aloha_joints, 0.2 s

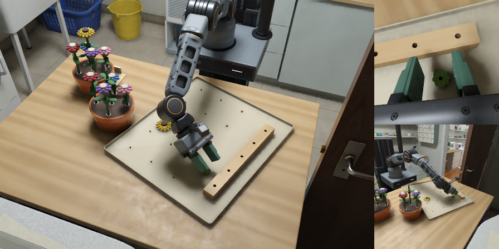R joints -3 63 56 62 54 80, 722 171 59, 30 73 -62, 93 -37 0, 40. Torso joints 509. Base. Camera 1383 331 898, -66 -23 -71, -34 94 2
[-0.057, 1.098, 0.971, 1.076, 0.939, 1.389, 0.42, 0.509, 0.000, 0.000, 0.000]

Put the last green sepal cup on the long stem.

[-0.061, 1.097, 0.967, 1.061, 0.936, 1.404, 0.44, 0.509, 0.000, 0.000, -0.001]
